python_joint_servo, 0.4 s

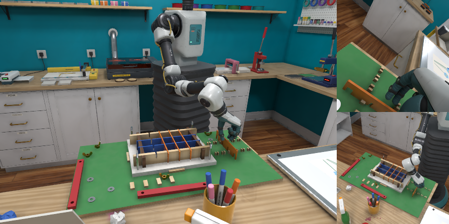R joints 30 8 79 42 -95 -64, 528 -192 67, 0 0 -100, 34 94 -1, 19, tips 15 30 125, 24 64 126, 6 64 125, -10 40 66, -21 39 59. Torso joints 462. Base. Camera 1050 -858 522, -76 52 -39, 56 83 2
arm.servo_j([0.528, 0.144, 1.377, 0.736, -1.661, -1.123])
arm.gripper.move(0.019)
arm.move_thumb(0.015, 0.030, 0.125)
arm.move_index(0.024, 0.064, 0.126)
arm.move_middle(0.006, 0.064, 0.125)
arm.move_ring(-0.010, 0.040, 0.066)
arm.move_little(-0.021, 0.039, 0.059)
torso.move(0.462)
base.move(0.000, 0.000, 0.000)

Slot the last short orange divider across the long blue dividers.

arm.servo_j([0.521, 0.138, 1.326, 0.730, -1.616, -1.159])
